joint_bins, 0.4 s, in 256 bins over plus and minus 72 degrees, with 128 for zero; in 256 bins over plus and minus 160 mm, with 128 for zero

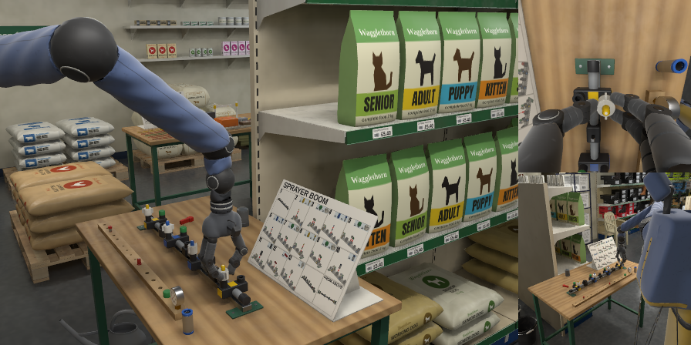R joints 66 114 -104 98 -54 4 -60, 199 -929 954, 0 0 -100, -69 72 0, 17, tips 0 -21 176, 15 18 178, -15 19 178. Torso joints 890. Base. Camera -947 -1317 1584, 93 23 -28, 24 -97 -1

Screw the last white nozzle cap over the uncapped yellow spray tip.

137 129 123 127 124 126 177 3 128 128 128 128 128 128 128 128 128 132 128 128 128
